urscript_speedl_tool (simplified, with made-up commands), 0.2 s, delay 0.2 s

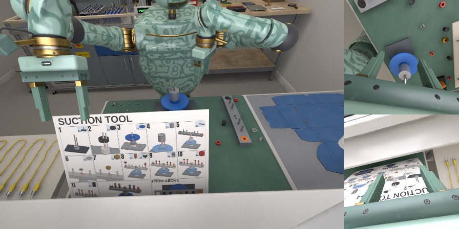R -245 243 260, -1 87 -50, -100 -2 -1, 75. L 102 354 583, -2 100 0, -54 -1 -84, 71. Base. Camera 577, -3 70 72, 100 5 0

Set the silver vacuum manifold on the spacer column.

right: speedl(in_tool([0.000, 0.000, 0.000, 0.00, 0.00, 0.00]), a=5)
right: rq_move(81)
left: speedl(in_tool([0.133, 0.016, 0.067, 0.00, 0.02, -1.87]), a=5)
left: rq_move(84)
set_base([0.000, 0.000, 0.00])
